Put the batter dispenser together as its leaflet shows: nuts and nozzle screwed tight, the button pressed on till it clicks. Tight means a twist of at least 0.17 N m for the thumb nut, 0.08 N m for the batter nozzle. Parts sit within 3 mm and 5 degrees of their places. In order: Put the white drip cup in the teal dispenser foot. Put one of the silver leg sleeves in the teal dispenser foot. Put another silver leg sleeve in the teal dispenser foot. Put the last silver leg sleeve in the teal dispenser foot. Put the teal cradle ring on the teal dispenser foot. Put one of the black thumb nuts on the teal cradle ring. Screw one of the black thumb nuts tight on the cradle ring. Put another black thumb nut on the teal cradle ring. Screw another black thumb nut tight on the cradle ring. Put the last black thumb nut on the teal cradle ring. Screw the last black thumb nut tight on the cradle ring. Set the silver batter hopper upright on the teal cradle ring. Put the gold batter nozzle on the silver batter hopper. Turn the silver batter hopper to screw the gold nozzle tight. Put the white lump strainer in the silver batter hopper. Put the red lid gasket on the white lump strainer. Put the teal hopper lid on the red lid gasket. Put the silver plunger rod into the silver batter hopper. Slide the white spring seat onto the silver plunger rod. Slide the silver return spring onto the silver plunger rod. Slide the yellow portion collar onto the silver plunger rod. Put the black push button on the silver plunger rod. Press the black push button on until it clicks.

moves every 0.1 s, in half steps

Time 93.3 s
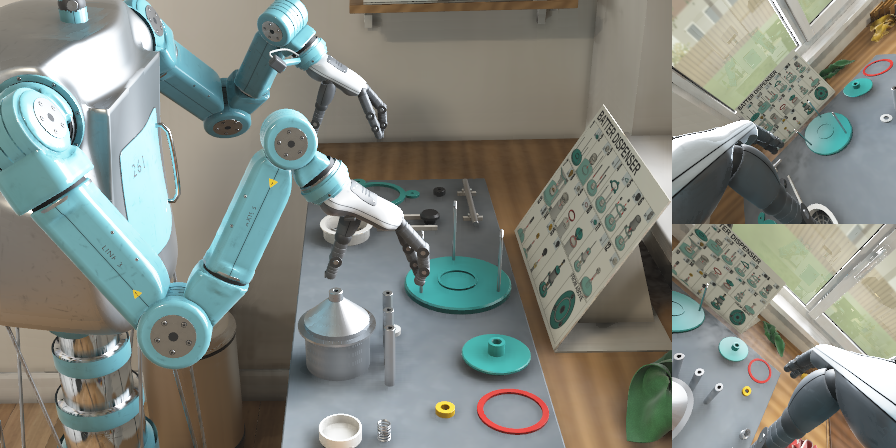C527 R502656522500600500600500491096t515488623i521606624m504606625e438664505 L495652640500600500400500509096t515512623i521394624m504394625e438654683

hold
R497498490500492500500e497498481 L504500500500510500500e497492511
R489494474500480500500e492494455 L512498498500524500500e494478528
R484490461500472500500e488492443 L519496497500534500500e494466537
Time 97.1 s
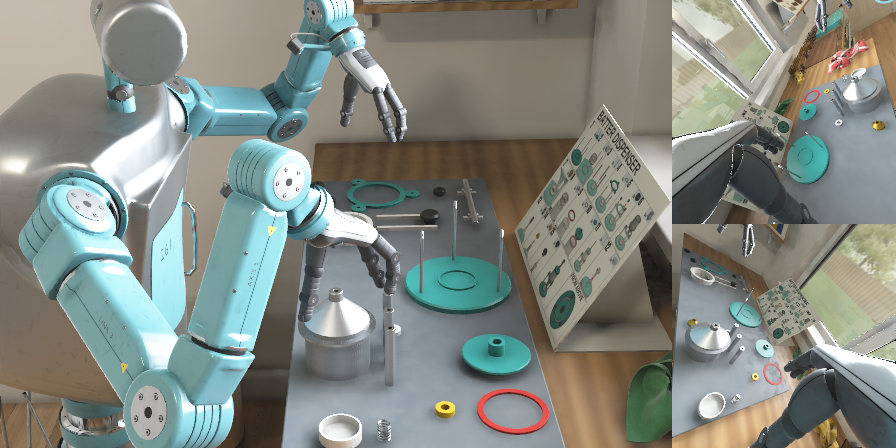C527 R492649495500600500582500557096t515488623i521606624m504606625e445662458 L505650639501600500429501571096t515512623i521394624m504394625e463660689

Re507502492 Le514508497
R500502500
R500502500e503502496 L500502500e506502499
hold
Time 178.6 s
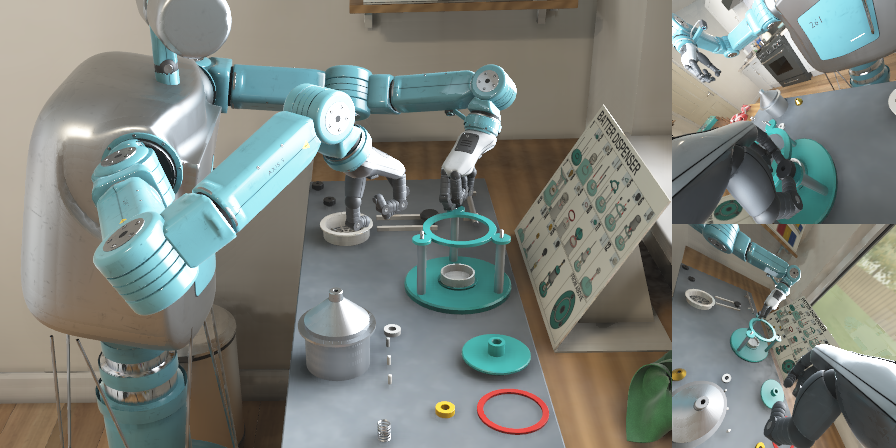C527 R504650543500600500579500561013t517527606i517567608m506543574e435631486 L544685629500600499551501586011t517472607i517435608m506456565e496646675

L502500504502442499500t500502500i500498499
L500502504502430499500t500503501i500498500e484550594
L500502504502414499500t500505500i500496500
L500500504500398500500t500503499m500500502
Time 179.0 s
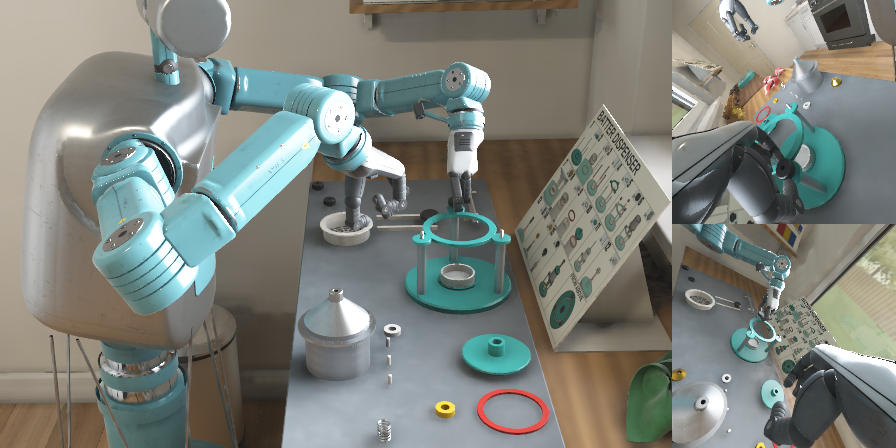C527 R504650543500600500579500561013t517527606i517567608m506543574e435631486 L544685630500600501497499600017t517476607i517432608m506456566e494655693

L500500504497390499500m500500505
L498500505497388499500m500500506
L497500504499388498500m500500506
L498500501500388500500
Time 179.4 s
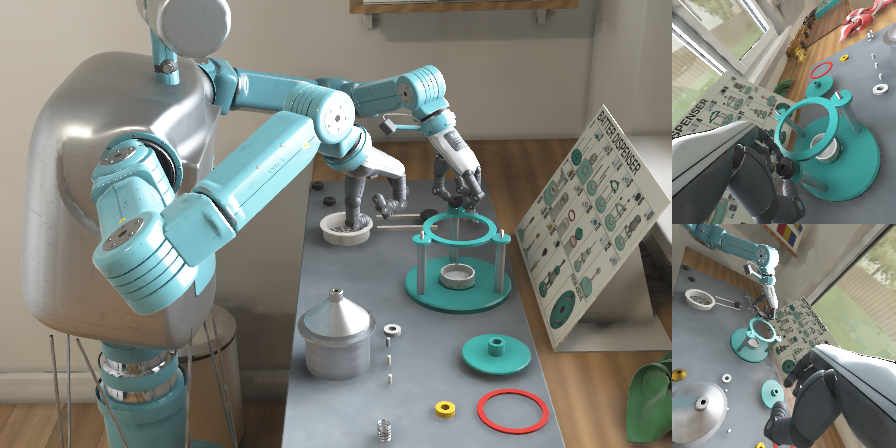C527 R504650543500600500579500561013t517527606i517567608m506543574e435631486 L544685631500600501426499567018t517476606i517430608m506456572e489660704

L498500501498388501500
L498500501497388499500t501498500i500503499m500500501
L497500499499388498500t501495500i500505499m500500501
L497498499502394499500i500505500
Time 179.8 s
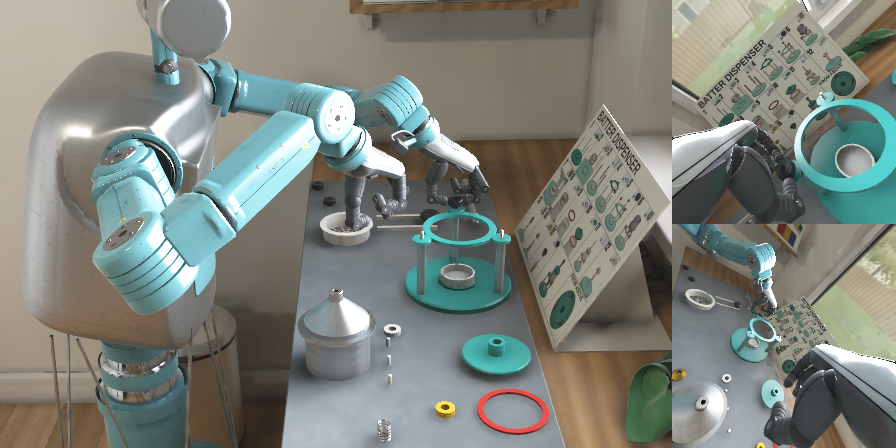C527 R504650543500600500579500561013t517527606i517567608m506543574e435631486 L543685631500600499400500492014t517474606i517434607m506456574e492662696

L497498499503432501500i500505500
L500500500503480501500t500502500i501505500
L501502502501538502500i500501500e495494534
L503502501501584502500t500499499i500501499
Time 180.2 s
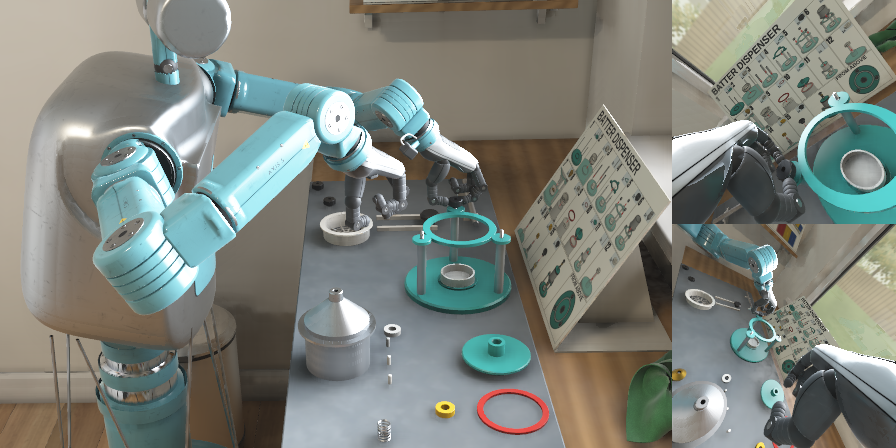C527 R504650543500600500579500561013t517527606i517567608m506543574e435631486 L543685631500600500400500492013t517475606i518437608m506456574e493661691

L502500499500608500500t500495498i500502498m500500497
R500500500 L501500497500612500500t500494498i501505497
L503500496498612501500t500496499i501505498m500500497
L502500495498612501500t500496499i501507498m500500497
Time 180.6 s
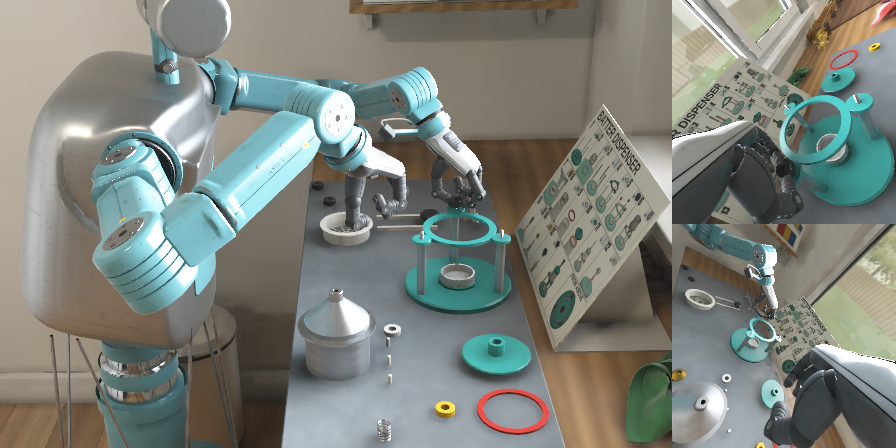C527 R504650543500600500579500561013t517527606i517567608m506543574e435631486 L544686630500600501426499567010t517471606i518436607m506456571e489661704

L500500496498612501500m500500497
L500500496498612501500m500500497
L500500496500612500500m500500497
L500500496499610498500m500500497
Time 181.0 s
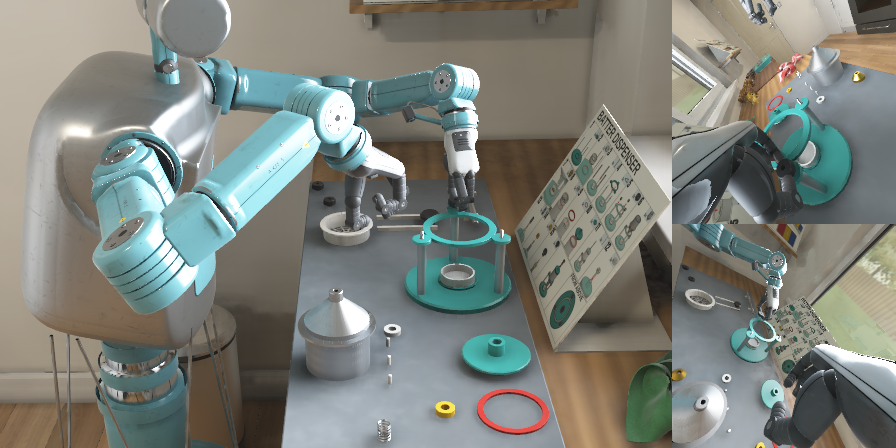C527 R504650543500600500579500561013t517527606i517567608m506543574e435631486 L544685630500600501497499600009t518471606i518436608m506456567e492657697

L498500496499596498500
L498500496500580500500m500500497
L498500496502570499500
L497500499502550499500
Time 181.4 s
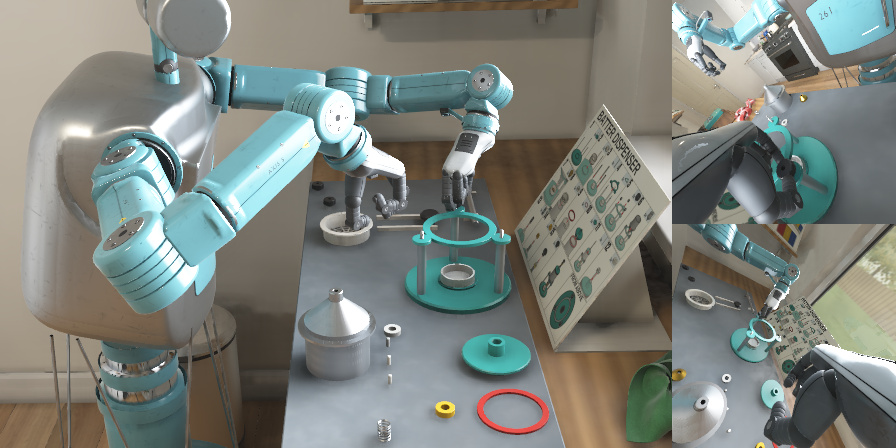C527 R504650543500600500579500561013t517527606i517567608m506543574e435631486 L544685629500600499552500586009t518471606i518437608m507456564e496648678

L497500499502524499500m500499499
hold
hold
Lt500497499
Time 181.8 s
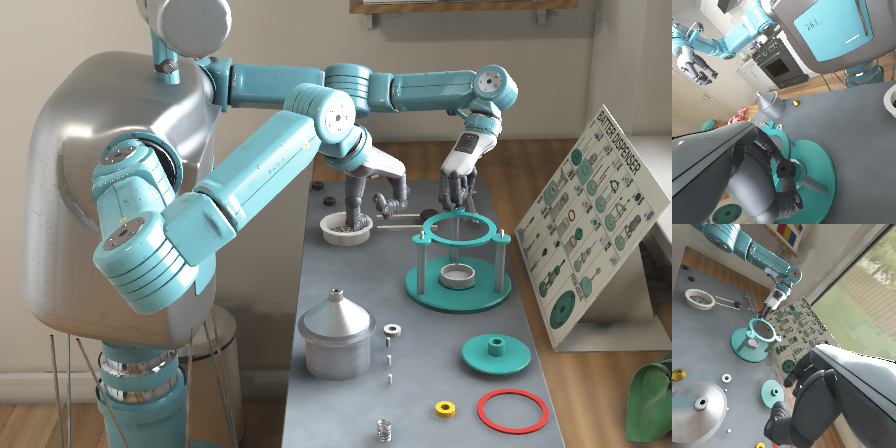C527 R504650543500600500579500561013t517527606i517567608m506543574e435631486 L544685629500600500557500582010t517471607i518437608m506455563e496644673

L500502500502496499500t500498499i500503499
L500502500502490499500t500500499i500499500
L503502501502466499500t500501500
L501502502500442500500t500502500i500498500
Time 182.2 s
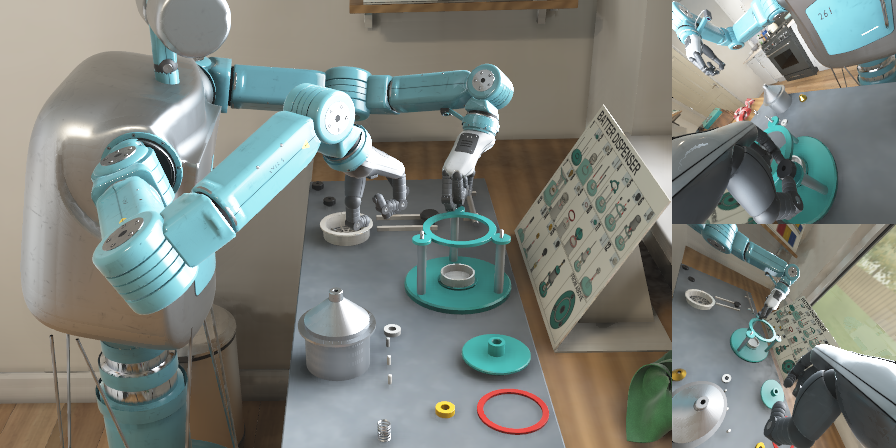C527 R504650543500600500579500561013t517527606i517567608m506543574e435631486 L544685629500600500543500590012t517472607i518435608m506455563e496647678

L500502504500428500500t500503500i500498500e487550600
L500500504500412500500t500504500i499496500
L500500504499396498500t500504500i499496500m500501505
L500500504499390498500t500501500m500500506
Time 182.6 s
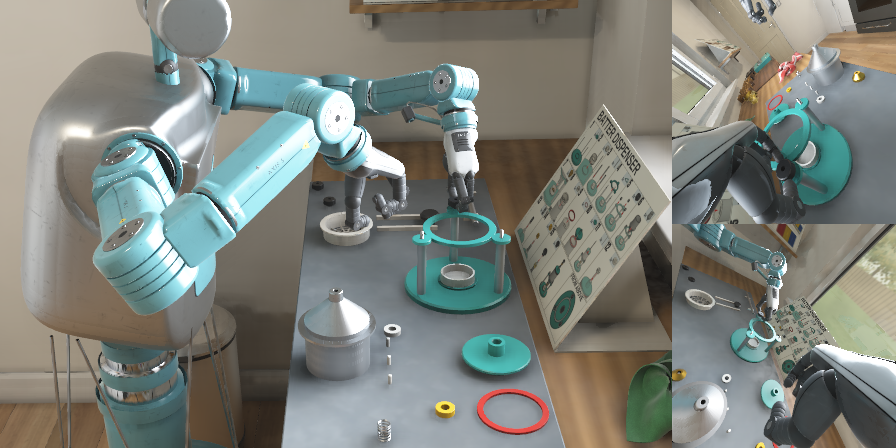C527 R504650543500600500579500561013t517527606i517567608m506543574e435631486 L544686630500600501477499597018t517477607i517431608m507456566e492657698

L498500505499390498500m500500506
L499500503498388501500i500499499m500500506
L499500503497388499500m500501505
L499500503499388498500
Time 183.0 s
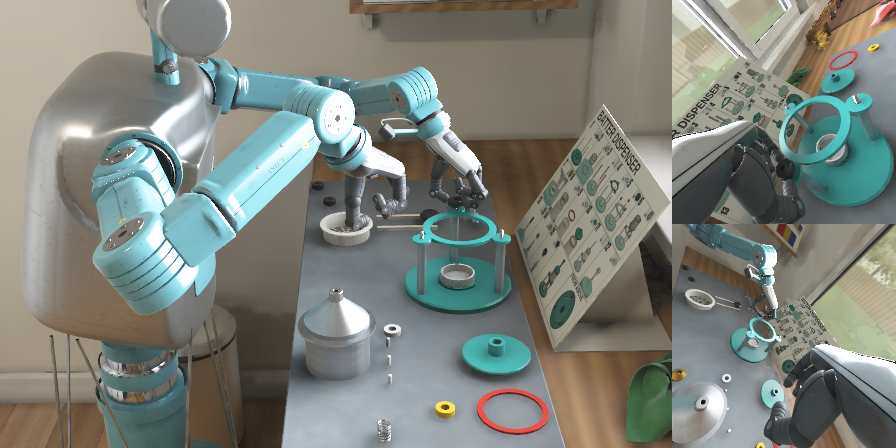C527 R504650543500600500579500561013t517527606i517567608m506543574e435631486 L544686631500600501414499551017t517476607i517430607m506456573e490659705

L496500502500388500500t500498500i500502500m500500502
L497498499500388500500t501495499i501505500
L497498499500392500500e519492420
L497498499502430499500t501496500i501505500
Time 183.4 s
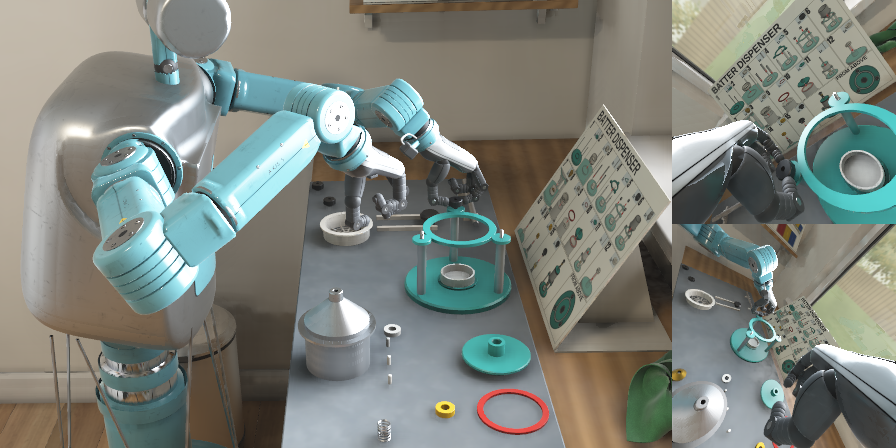C527 R504650543500600500579500561013t517527606i517567608m506543574e435631486 L543685630500600499403500476012t517473606i518435607m506456574e493659692

L497500499502480499500t500502500i500505500
L503502501501540502500i499500500
L504502500501586502500t500500499i500502499m500500499
L504500498500606500500t500496498i501503498m500500497
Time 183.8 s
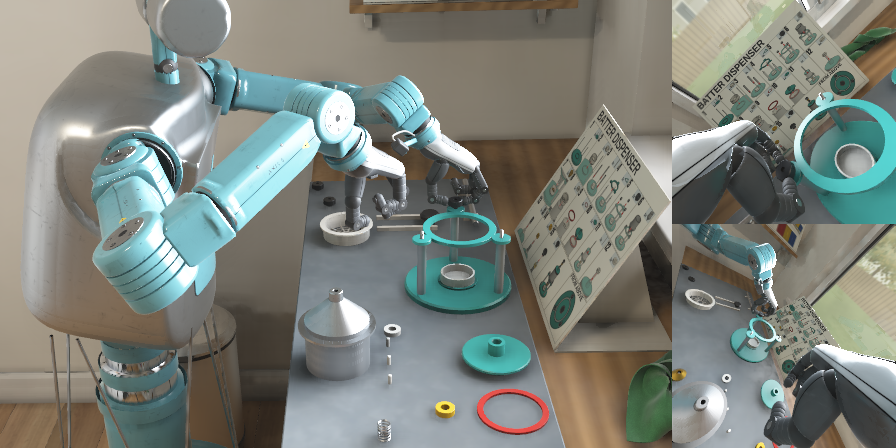C527 R504650543500600500579500561013t517527606i517567608m506543574e435631486 L543685630500600501401500512012t517474606i518436608m507456574e492659696

L502500499500612500500t500494498i501506497
L502500499500612500500i501505498m500500497
L504498498498612501500t500495499i501506498m500500497
L503500496498612501500m500500497
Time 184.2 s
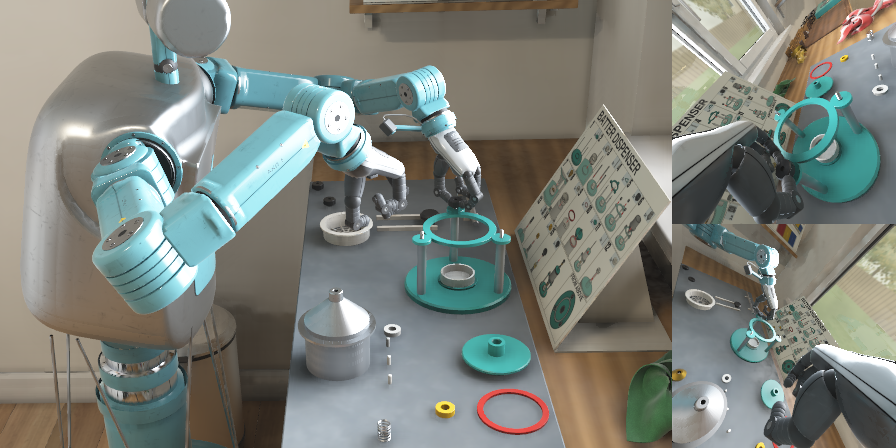C527 R504650543500600500579500561013t517527606i517567608m506543574e435631486 L544685630500600501441499580010t518471606i518436607m507456570e490659705

L503500496498612501500m500500497
L503500496498612501500m500500497
L502500495498610501500
L500500496498596501500m500500497
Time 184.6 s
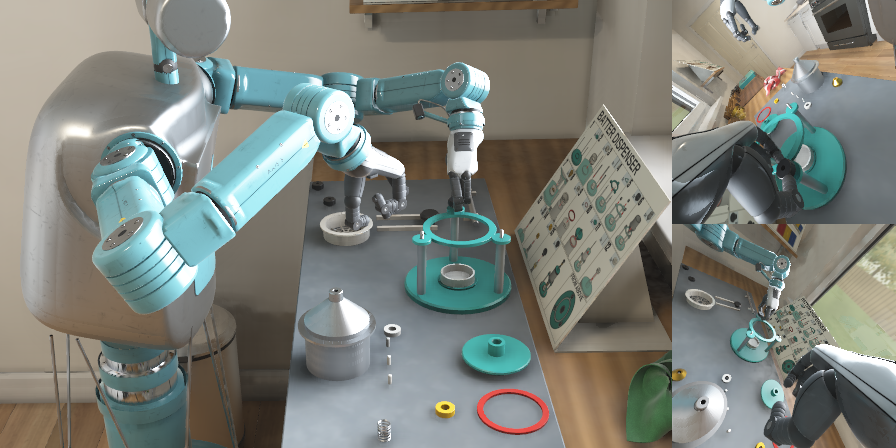C527 R504650543500600500579500561013t517527606i517567608m506543574e435631486 L544685629500600500515500599010t518471606i518436608m507456566e494655693

L498502496500580500500
L498502496500570500500
L498502496501550502500t499498499i500503499
L497502499t500501500i500501500m500500501
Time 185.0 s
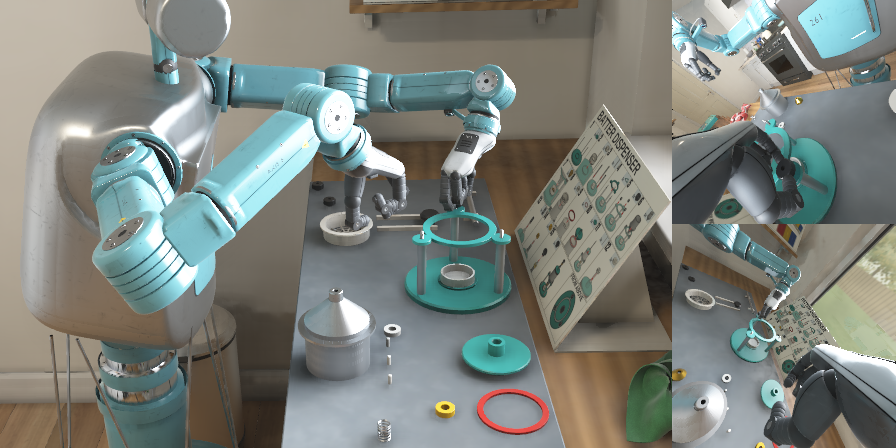C527 R504650543500600500579500561013t517527606i517567608m506543574e435631486 L544685629500600499555500584010t518471606i518436608m507456564e496645675

L500502500502486499500i500499500
L501502502502454499500t500502500i500498500
L501500502500434500500t500502500i500497500e488544594
L499500503498418501500t500503501i500497500
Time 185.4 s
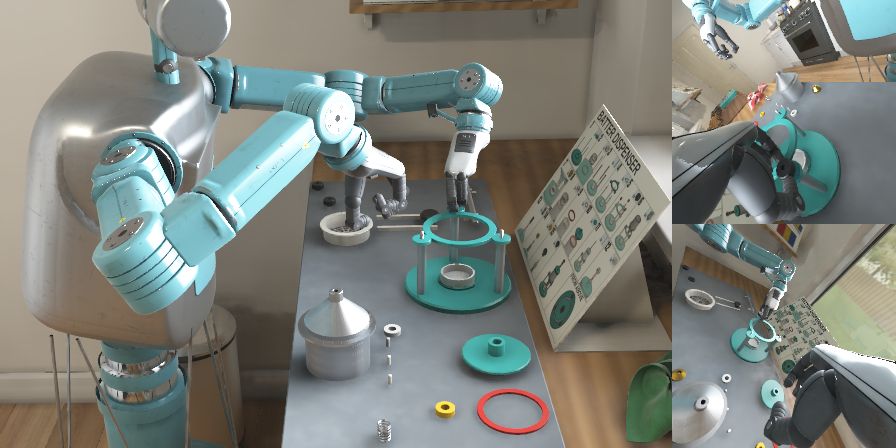C527 R504650543500600500579500561013t517527606i517567608m506543574e435631486 L544686629501600501522499597013t518473606i518434608m507456565e495651687

L499500503498402501500t499504500i499497500
L500500504498394501500t499502500m500500502
L499498503498392501500i500498500m500500505
L496498502498392501500i500499500m500500506
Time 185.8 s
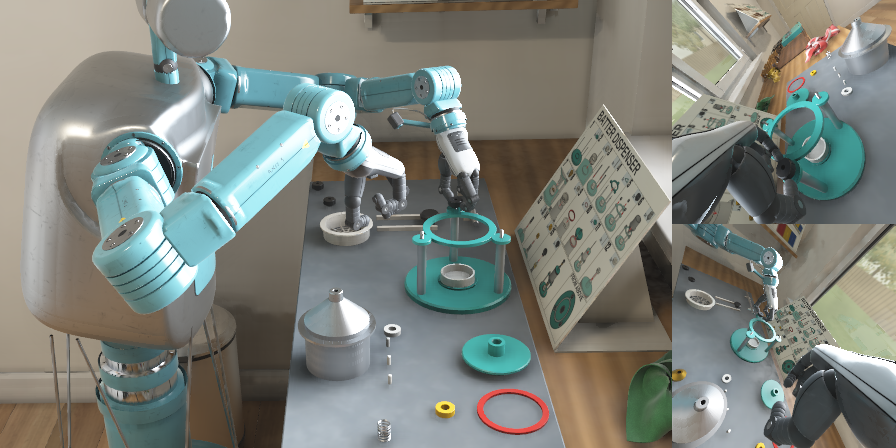C527 R504650543500600500579500561013t517527606i517567608m506543574e435631486 L544686630500600501448499586017t517476607i517431608m507456569e490657703

L496500502498392501500m500500506
L498500501497390499500
L498498501499388498500e514494466
L498500501500388500500t500495500i500505500m500500501
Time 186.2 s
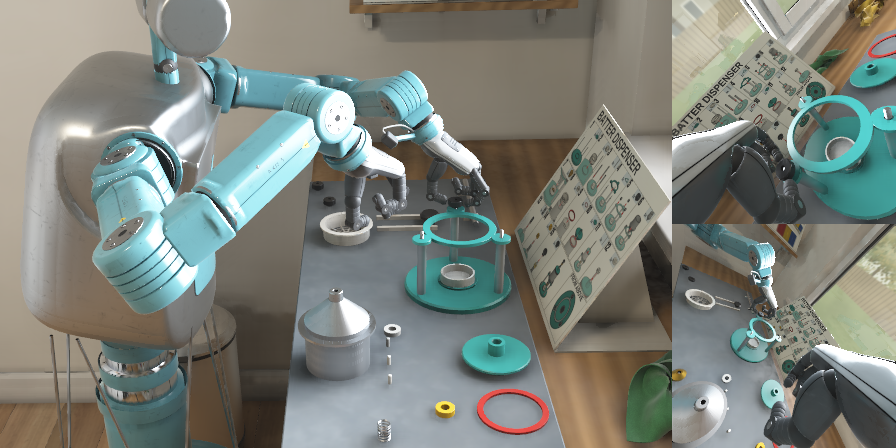C527 R504650543500600500579500561013t517527606i517567608m506543574e435631486 L543686631500600500403500522017t517476607i517431608m507456573e491658702

L497500499500388500500
L497500499500408500500i501505500
L497498499502454499500t500502500i501505500
L500500500503510501500i500501499
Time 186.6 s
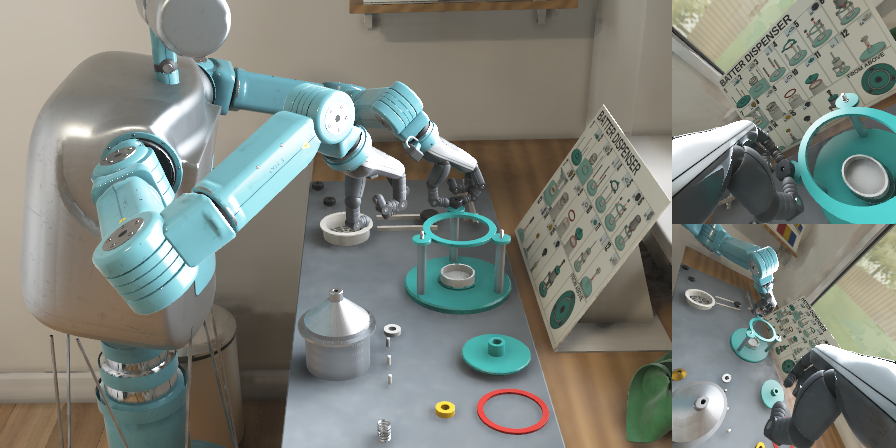C527 R504650543500600500579500561013t517527606i517567608m506543574e435631486 L543685630500600500404500474012t517473607i518436608m507456574e494658690

L503500501503564501500t500499499i500502499e491494552
L502500499501598502500t500496498i500504497m500500497
L502500499500610500500t500495498i501505498
L504500498498612501500m500500497
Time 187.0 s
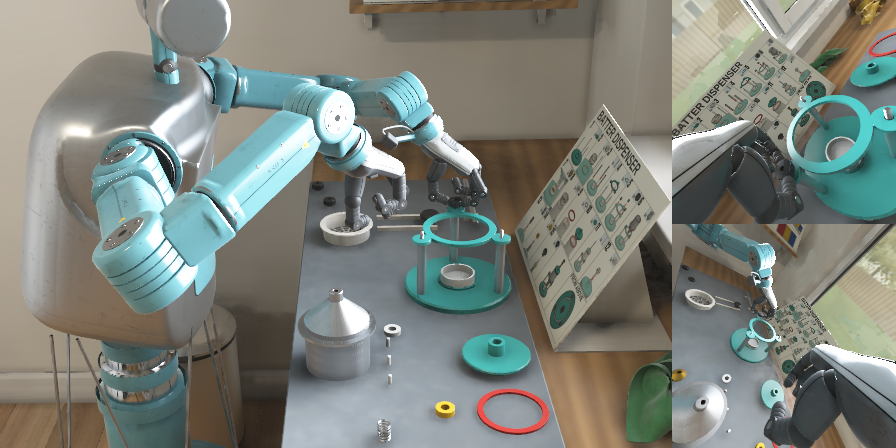C527 R504650543500600500579500561013t517527606i517567608m506543574e435631486 L543686630500600501409499541010t517472606i518437607m507456571e491657702

L504498498498614501500t500495499i501506498m500500497
L504498498498612501500m500500497
L501500497498608501500i501507498m500500497
L501500497498608501500m500500497
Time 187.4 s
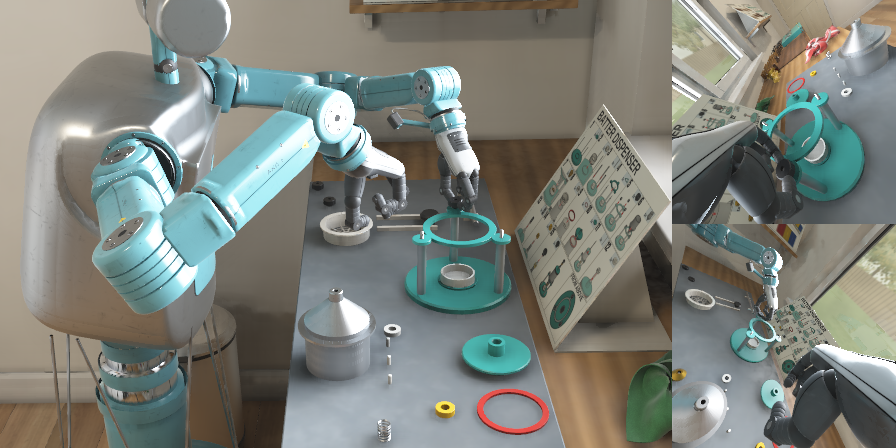C527 R504650543500600500579500561013t517527606i517567608m506543574e435631486 L544686630500600501466499594010t518471607i518436608m507456568e491656704

L501500497498610501500
L500500496498604501500m500500497
L501502497499588498500
L501502497499574498500
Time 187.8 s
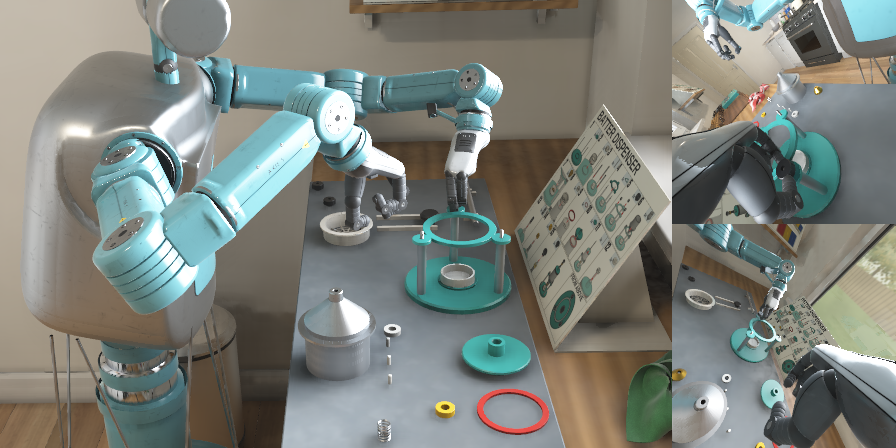C527 R504650543500600500579500561013t517527606i517567608m506543574e435631486 L544686629500600499535501594010t518471607i518437608m507456564e495651687

L499502498502564499500t500497499i501505498m500499499
L499500498502538499500t500499499i500502499m500499500
L500500500502508499500t500501500i500499500m500500501
L503502501502472499500
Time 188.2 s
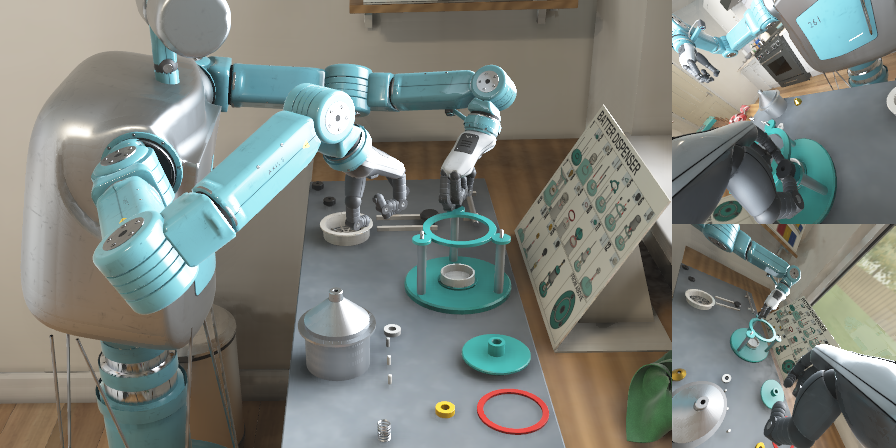C527 R504650543500600500579500561013t517527606i517567608m506543574e435631486 L544685629500600500553500585011t518472607i517436608m507456565e496645675

L503502501502444499500t499502500i500498500e495540589
L501500502500430500500t499503500i499498500
L500500504500414500500t499505501i499496500
L500500504499398498500t500504500
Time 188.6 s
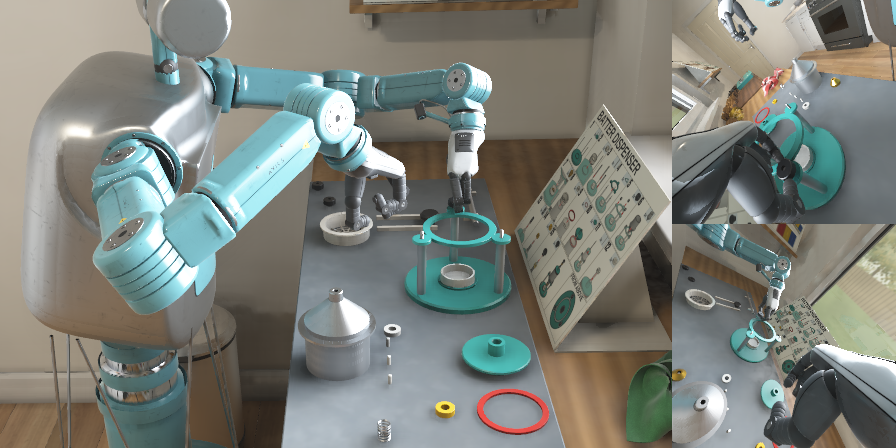C527 R504650543500600500579500561013t517527606i517567608m506543574e435631486 L544686630500600502499498600017t517476607i517432608m507456565e494653693

L500500504497392499500t500501500i500497500m500501504
L499500503497394499500t500499499m500500506
L499500503498394501500m500500506
L496500502498394501500m500500505
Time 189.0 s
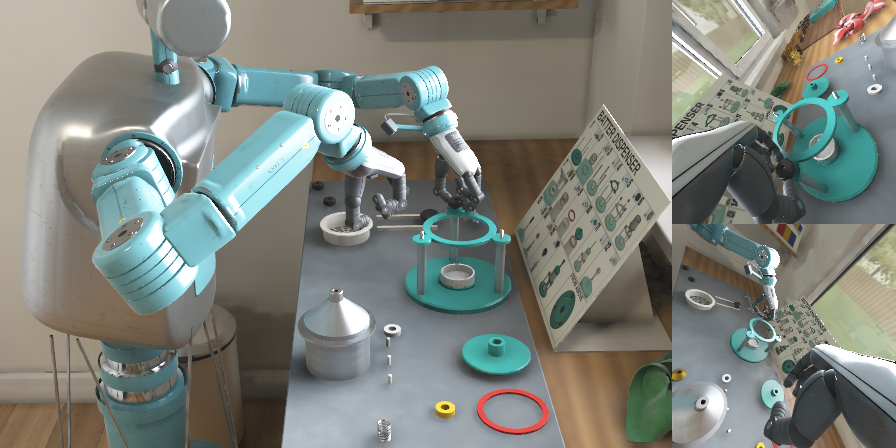C527 R504650543500600500579500561013t517527606i517567608m506543574e435631486 L544686630500600501429499570018t517476607i517430608m507456571e490656706

L496500502498392501500
L497500499499390498500i500501499m500500503e515492460
L499498498499388498500t500495500i500506500
L497498499500388500500
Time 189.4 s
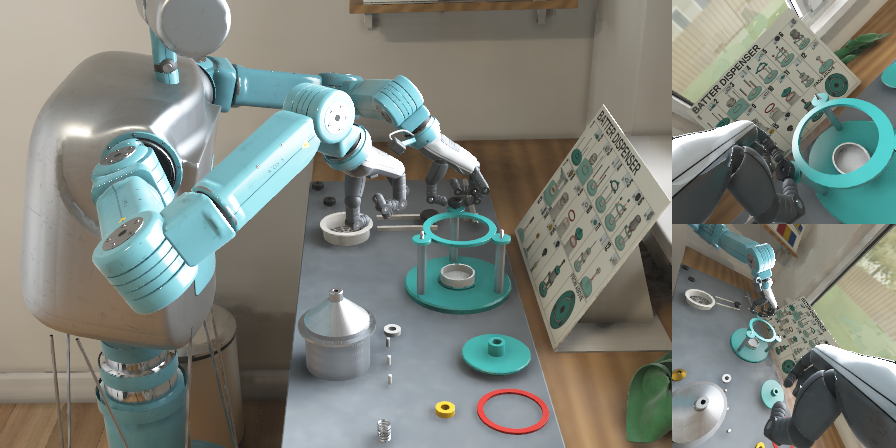C527 R504650543500600500579500561013t517527606i517567608m506543574e435631486 L543686630500600499400500498014t517474606i517433608m507457574e492655699

L498500501500418500500i501505500
Lt500502500i501506500
L500500500503494501500t500501499i500502499
Lt501498499i500503498m500500498
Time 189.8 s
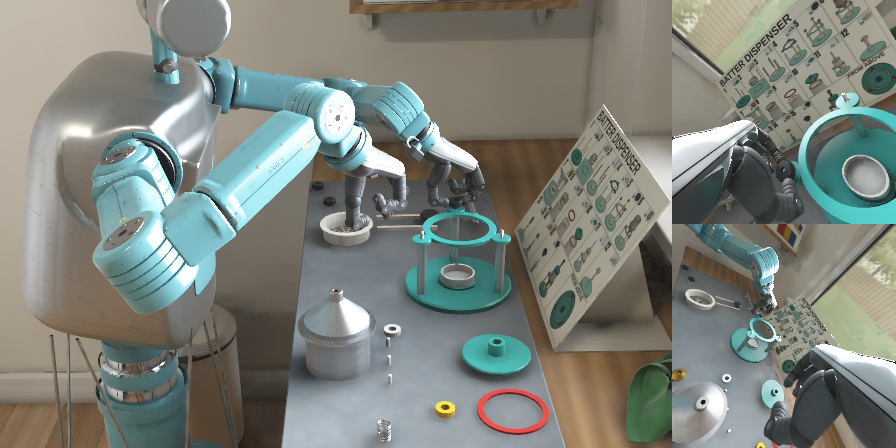C527 R504650543500600500579500561013t517527606i517567608m506543574e435631486 L543686630500600500404500473012t517474606i518437608m507457575e494655691

Lt501495498i501504497m500500497
L498500501m500500497
Lt501495498i501507498m500500497
L500500500500528500500m500500497
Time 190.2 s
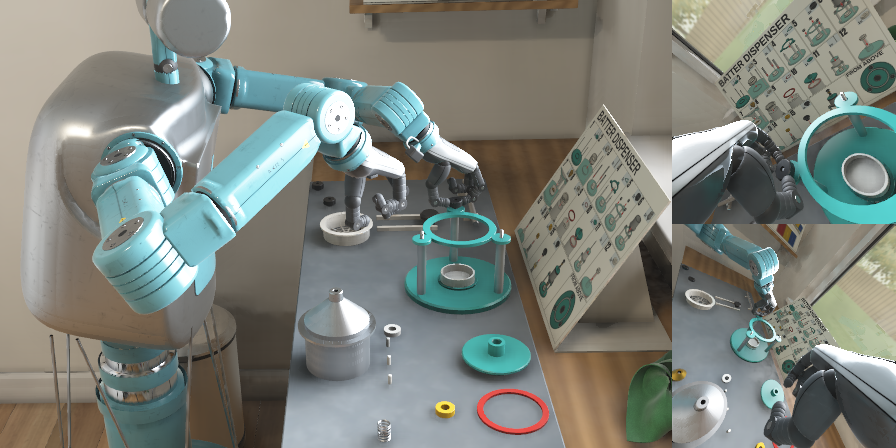C527 R504650543500600500579500561013t517527606i517567608m506543574e435631486 L543686630500600500403500475010t517471606i518437608m507457571e494655691

L502500499500572500500m500500497
L503500501500602500500i501507497m500500497e482496577
L504500498500610500500
L504500498498610501500m500500497
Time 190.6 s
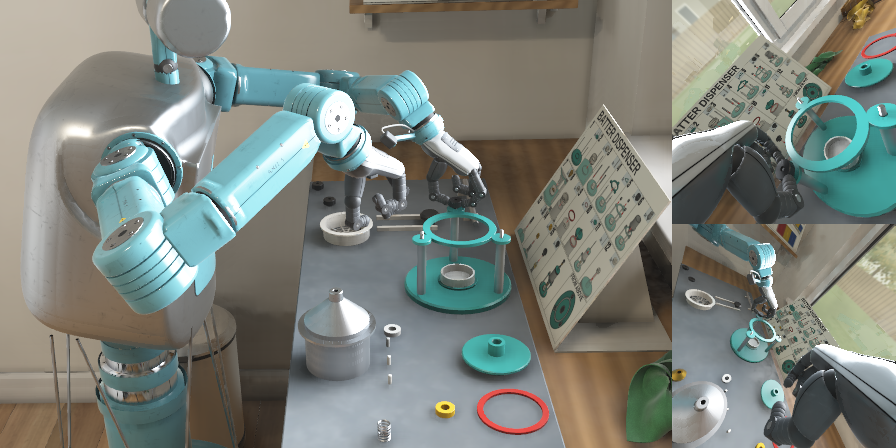C527 R504650543500600500579500561013t517527606i517567608m506543574e435631486 L543686630500600501411499545009t518471606i518437608m507456567e491655704

L504500498498608501500
L503500496498606501500t499496498m500500497
L503500496500606500500
L503500496499608498500
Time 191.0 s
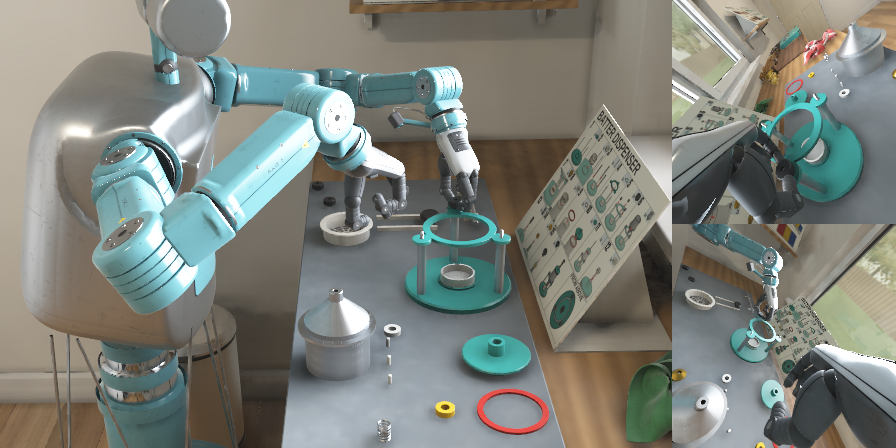C527 R504650543500600500579500561013t517527606i517567608m506543574e435631486 L544686630500600501468499595009t518471607i518437608m507456564e491655704

L503500496500610500500m500499498
L500500496500602500500
L498502496500586500500
L499502498500572500500
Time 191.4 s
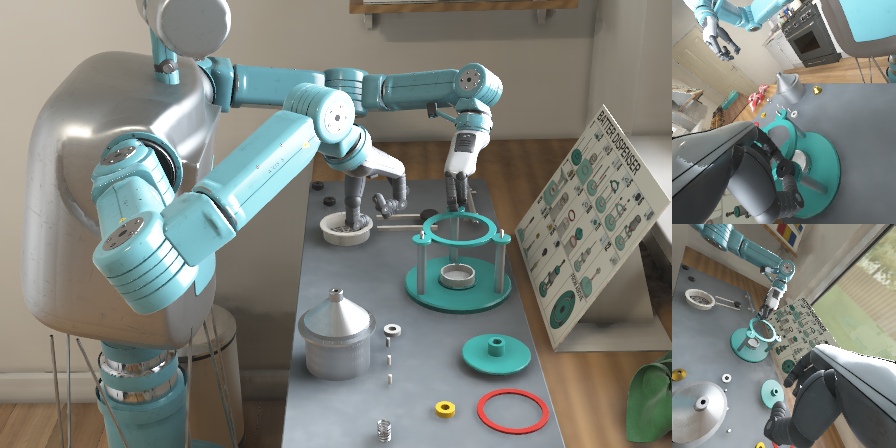C527 R504650543500600500579500561013t517527606i517567608m506543574e435631486 L544686629500600499535501594010t519471606i518437608m507455563e496650688

L499500498502562499500t499497499i501505498
L499500498503538501500t499499499i500502499
L500500500503506501500t500501500i500499500
L501502502504470500500t500501500
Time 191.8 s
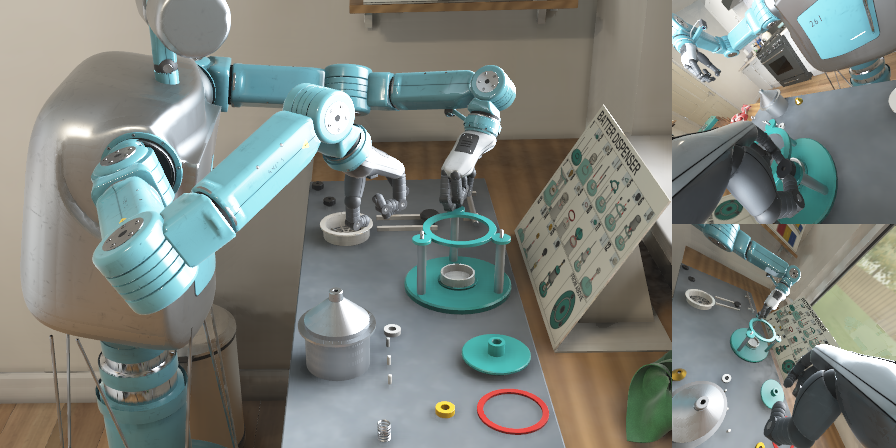C527 R504650543500600500579500561013t517527606i517567608m506543574e435631486 L544686629500600499551501586011t519472607i517436609m507455563e497645675

L501502502504442500500t500502500i500498500e493536590
L499500503500428500500t499503500i500498500
L499502503500414500500t499506501i499494499m500500502
L500502504500400500500t498505501i499496499m500501506
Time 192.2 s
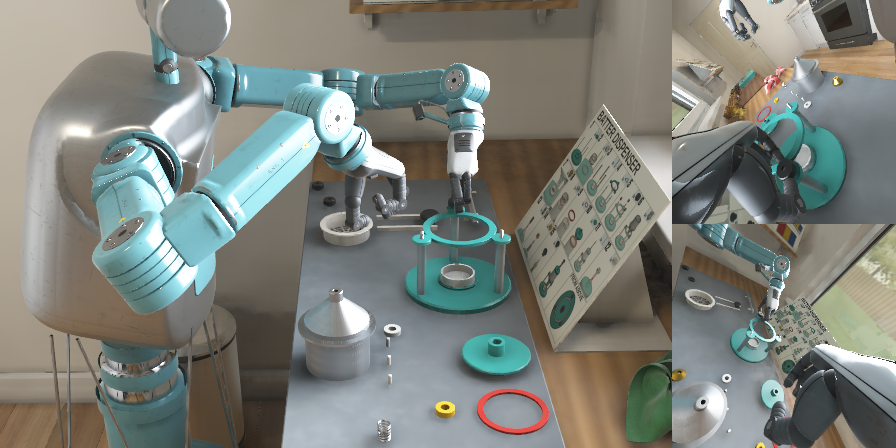C527 R504650543500600500579500561013t517527606i517567608m506543574e435631486 L544686629501600501497499600018t518476607i517431608m507456564e494652695

L498500505498392501500t499502499
L496500505498392501500t499499499m500500506e479516554
L495500503498392501500t500498499m499500506
L498500501497390499500
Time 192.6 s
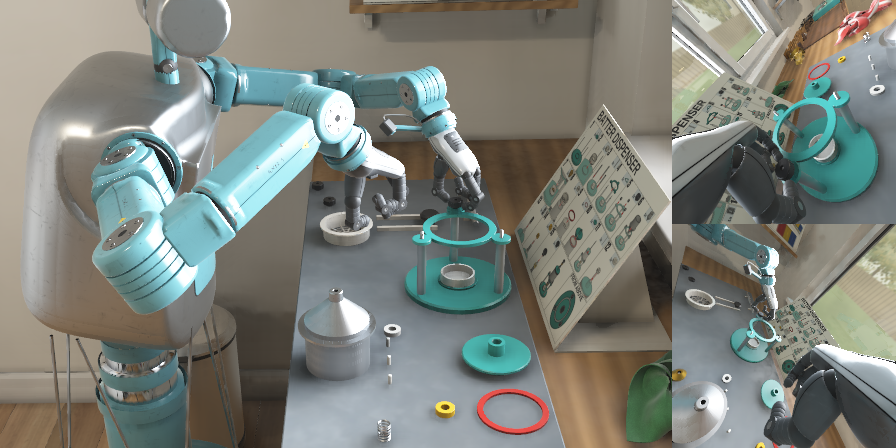C527 R504650543500600500579500561013t517527606i517567608m506543574e435631486 L543686630500600501427499568018t517477606i517430608m506456572e490656706

L498500501499390498500m500500503
L498498501500388500500t500499500i500502500m500500502
L498500501500388500500t500495500i500505500
L498500501500390500500
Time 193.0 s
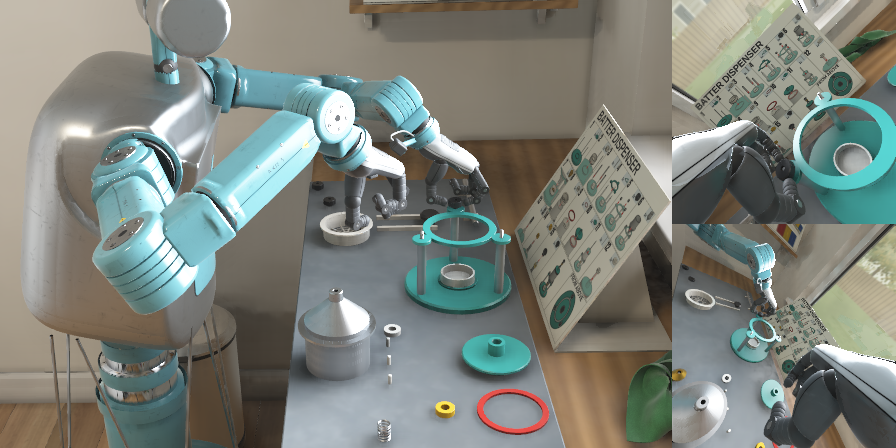C527 R504650543500600500579500561013t517527606i517567608m506543574e435631486 L543686631500600499400500494014t517474606i517433608m506457574e492656698

L498500501502426499500i500505500
L499500498503476501500t500502500i501505500
L502500499503534501500i500505500
L504500500501580502500t500500499i500501499
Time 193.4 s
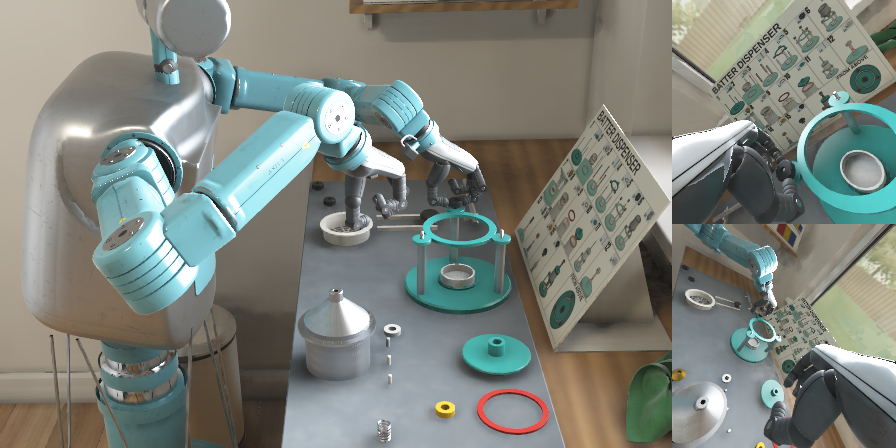C527 R504650543500600500579500561013t517527606i517567608m506543574e435631486 L543686631500600500400500491013t517475607i518437609m506457574e494656693

L502500499501606502500t501497499i501502498m500500498
L501500497500612500500t501494498i501504497m500500497
L501500497498610501500m500500497
L502500499498608501500t500495499i501507498m500500497
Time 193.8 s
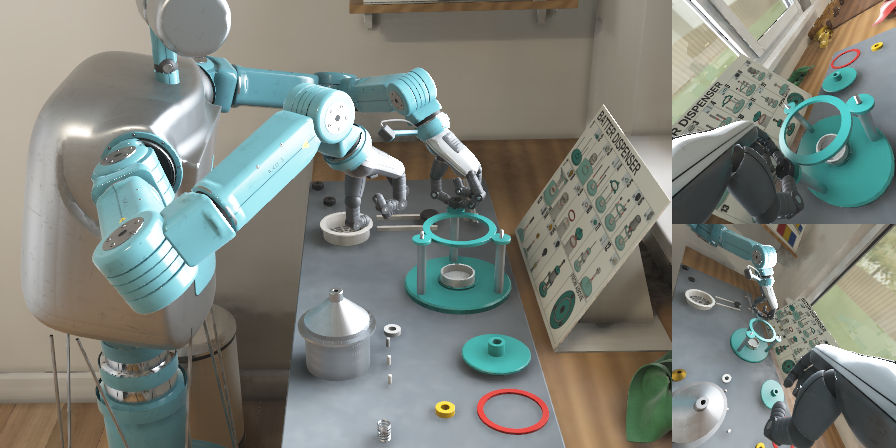C527 R504650543500600500579500561013t517527606i517567608m506543574e435631486 L544686630499600501424499565010t518472606i518436607m506457571e490657705

L503500496498606501500m500500497
L503500496498606501500m500500497
L501500497499608498500t500496498m500500497
L501500497499610498500m500500497
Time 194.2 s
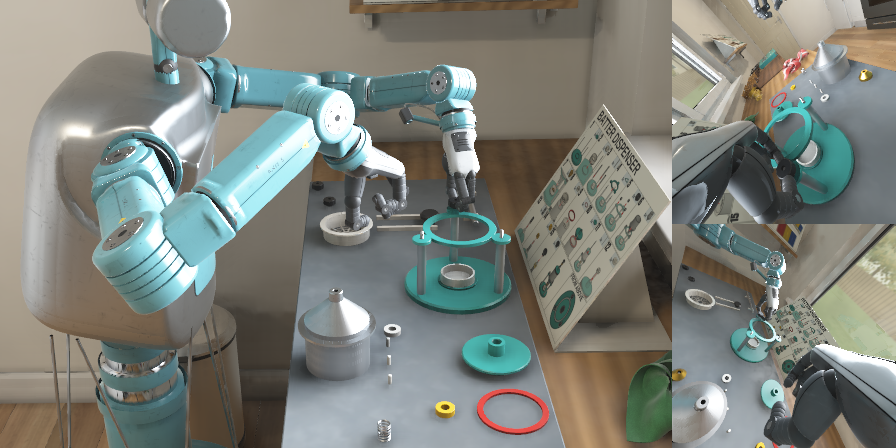C527 R504650543500600500579500561013t517527606i517567608m506543574e435631486 L544686630500600500492500600009t518471606i518437608m506456568e492655700

L498500496500600500500
L498500496500582500500t499496498i501506497m500500497
L499502498502570499500
L499502498502558499500t500497499i501504498
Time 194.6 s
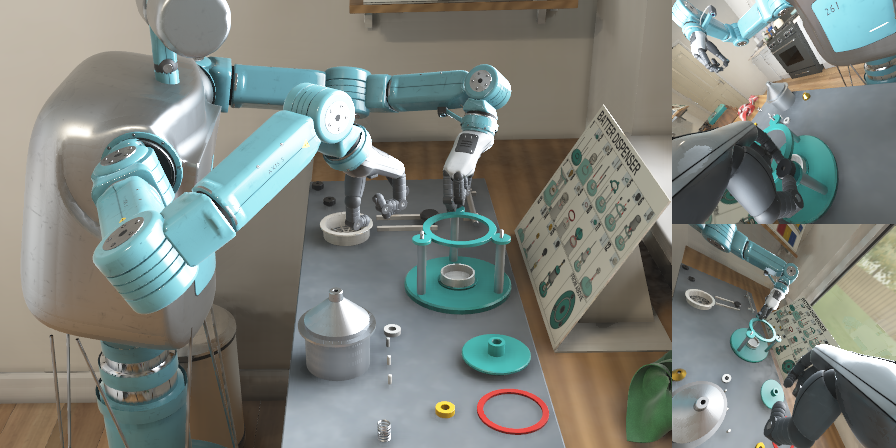C527 R504650543500600500579500561013t517527606i517567608m506543574e435631486 L544686629500600499548501588009t518471606i518437608m506456564e496648681

L498500501t500499500i500501500m500500501
L498500501502498499500t500501500i500499500m500500502
L502502504502462499500t500502500i500499500
L502502504502438499500t500502500i500498500e492542597
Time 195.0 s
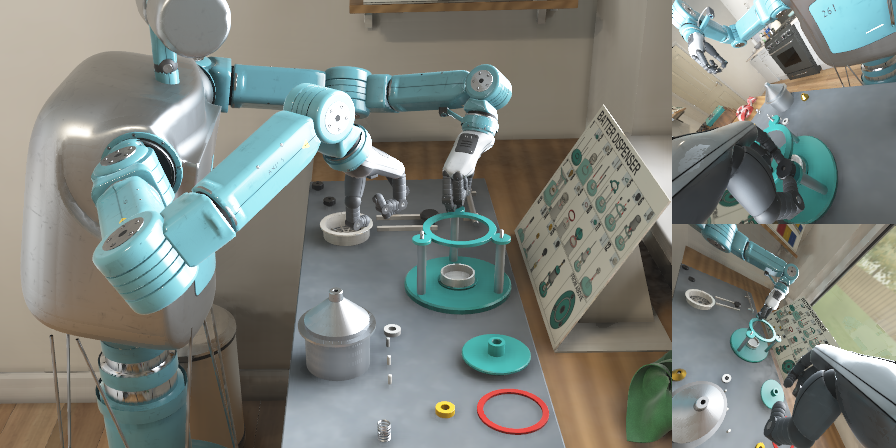C527 R504650543500600500579500561013t517527606i517567608m506543574e435631486 L544686629500600500540500592012t518473607i518435608m506456566e496647680

L500502504502426499500t500503500i500498500
L500502504500410500500t499504500i499494500m500500502
L502500504499396498500t499502499i499495499m500500505
L500500504499392498500i499497499m500500506
